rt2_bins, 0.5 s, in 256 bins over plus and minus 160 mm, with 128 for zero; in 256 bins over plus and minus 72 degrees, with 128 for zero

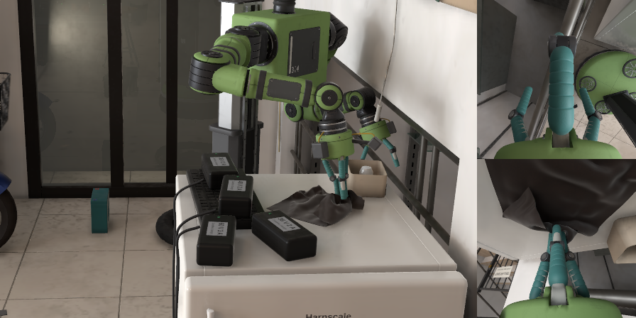R 492 -355 895, 24 0 -97, -76 63 -18, 4. L 316 213 777, 48 0 -88, 0 -100 0, 102. Camera 1345 -1821 1513, -59 75 -31, 78 63 3

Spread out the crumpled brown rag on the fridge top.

0 163 122 127 129 145 106 253 128 128 128 128 128 128 0
